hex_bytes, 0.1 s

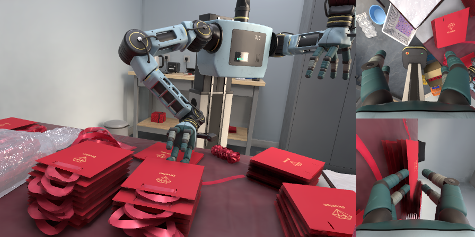R 11 236 565, -22 17 -96, -4 -99 -17, 24, tips 19 -20 131, 19 20 131, -19 20 131, -19 -20 131. L 458 19 731, 0 100 0, -87 0 -48, 112, tips 19 66 131, 19 -66 131, -19 -66 131, -19 66 131. Camera 1057, 2 25 97, 100 -6 0

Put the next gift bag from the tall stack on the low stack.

7FD80D83E800800800C8A800800800800800800800800800800800800800800800800800800000800800800800800800800800800800800800
